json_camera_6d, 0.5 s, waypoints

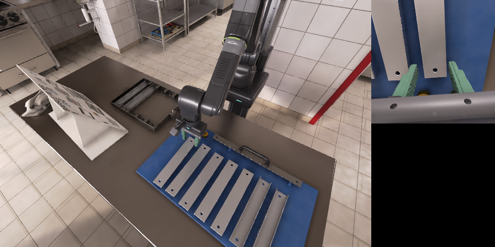R 22 68 698, 1 65 76, -82 -43 37, 49. Base. Camera 1510, -2 -63 -78
{"arm": {"position": [0.022, 0.068, 0.698], "rotation": [-0.565, 0.634, -0.528, -0.825, -0.426, 0.371], "gripper": 0.049}, "base": [0.000, 0.000, 0.000]}

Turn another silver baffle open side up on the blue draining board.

{"arm": {"position": [0.020, 0.079, 0.714], "rotation": [-0.532, 0.366, -0.764, -0.825, -0.427, 0.370], "gripper": 0.049}, "base": [0.000, 0.000, 0.000]}
